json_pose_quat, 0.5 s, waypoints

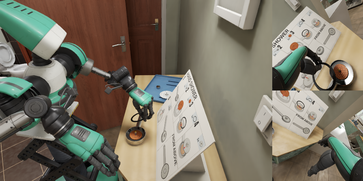R 376 -329 192, 0 0 -100, 99 -14 0, 96, tips 15 -12 123, 21 106 124, 4 106 125, -13 107 122, -28 104 102. L 485 -46 107, 14 -7 -99, -83 53 -15, 0, tips 14 -38 124, 24 -52 126, 6 -54 125, -10 -43 56, -22 -42 51. Base. Camera 558 -614 611, -15 83 -53, 99 13 -8
{"right": {"position": [0.376, -0.329, 0.192], "rotation": [0.003, 0.753, 0.657, 0.000], "gripper": 0.096, "thumb": [0.015, -0.012, 0.123], "index": [0.021, 0.106, 0.124], "middle": [0.004, 0.106, 0.125], "ring": [-0.013, 0.107, 0.122], "little": [-0.028, 0.104, 0.102]}, "left": {"position": [0.485, -0.046, 0.107], "rotation": [0.044, -0.479, 0.874, -0.064], "gripper": 0.000, "thumb": [0.014, -0.038, 0.124], "index": [0.024, -0.052, 0.126], "middle": [0.006, -0.054, 0.125], "ring": [-0.010, -0.043, 0.056], "little": [-0.022, -0.042, 0.051]}, "base": [0.000, 0.000, 0.000]}

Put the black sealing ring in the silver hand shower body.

{"right": {"rotation": [0.000, 0.751, 0.660, 0.002]}, "left": {"position": [0.472, -0.097, 0.089], "rotation": [0.046, -0.462, 0.883, -0.074], "thumb": [0.017, -0.050, 0.120], "index": [0.022, -0.045, 0.123], "middle": [0.005, -0.049, 0.122]}}
